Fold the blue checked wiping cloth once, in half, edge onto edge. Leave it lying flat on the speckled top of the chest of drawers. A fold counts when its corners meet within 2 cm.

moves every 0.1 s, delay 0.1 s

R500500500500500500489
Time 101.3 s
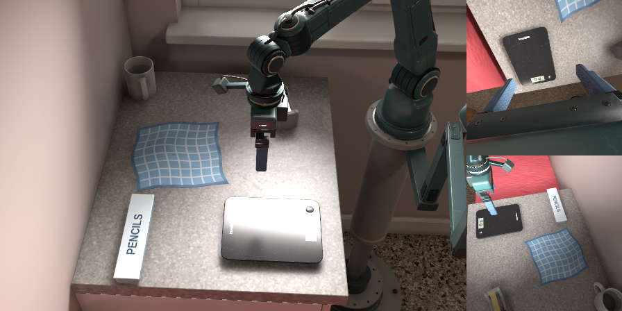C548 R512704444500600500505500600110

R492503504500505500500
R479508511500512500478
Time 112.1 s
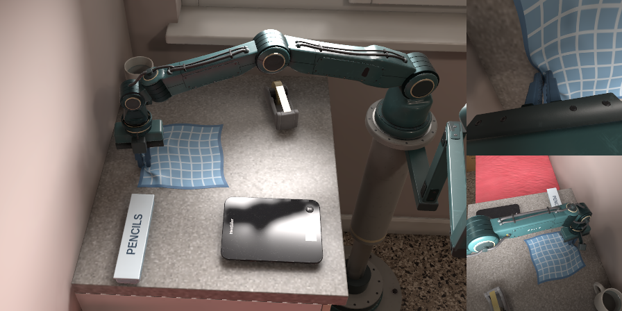C548 R443759479500600500600500509009

hold
R501503500500500499506
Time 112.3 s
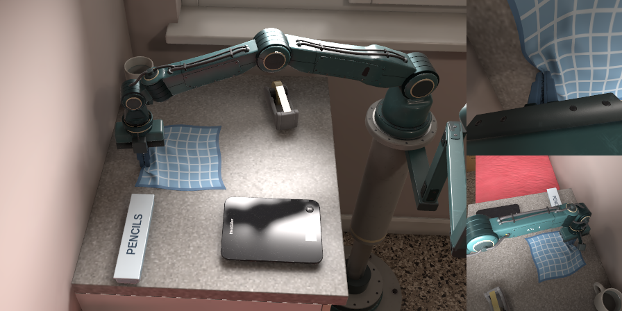C548 R443759479499600500600501509002

hold
R502503500500500500495
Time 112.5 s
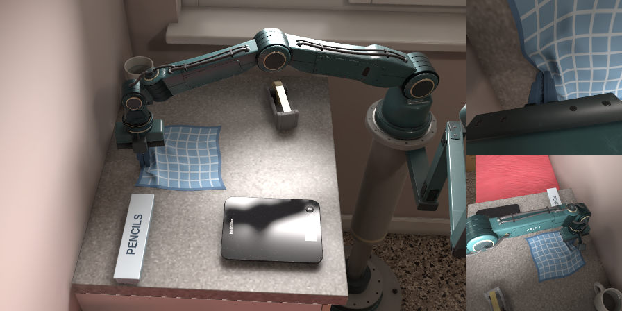C548 R443759479500600500600500509002

hold
hold
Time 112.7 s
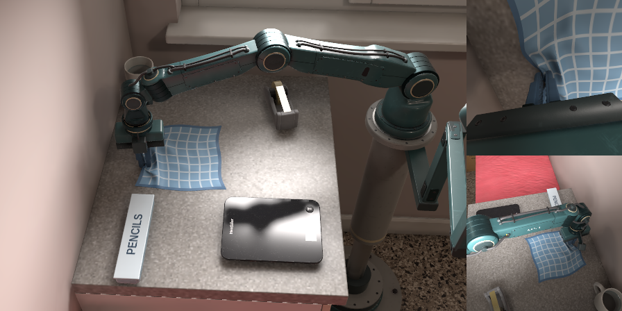C548 R443759479500600500600500509007

hold
R501503500500500499500
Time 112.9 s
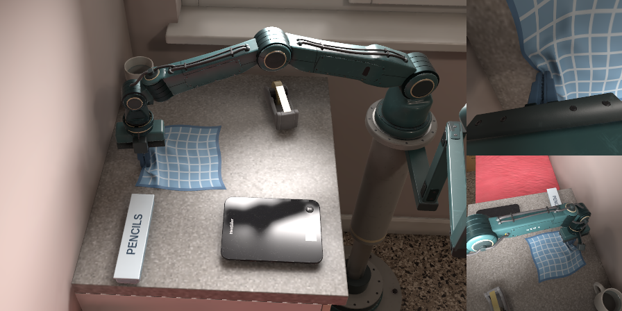C548 R443759479499600500600501509002

hold
hold
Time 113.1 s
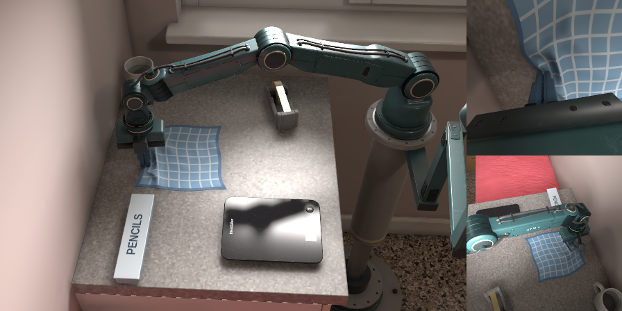C548 R443759479499600500600501509002

hold
R504496500
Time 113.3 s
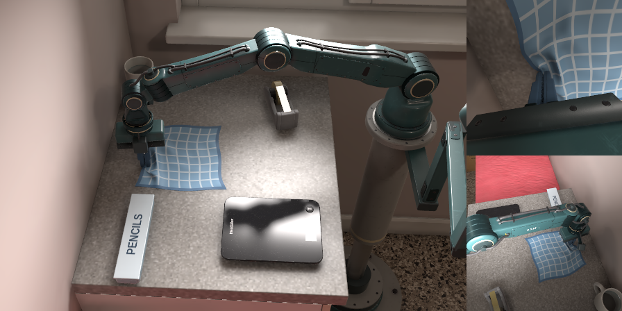C548 R443759479500600500600500509002

R507489501
R510485501
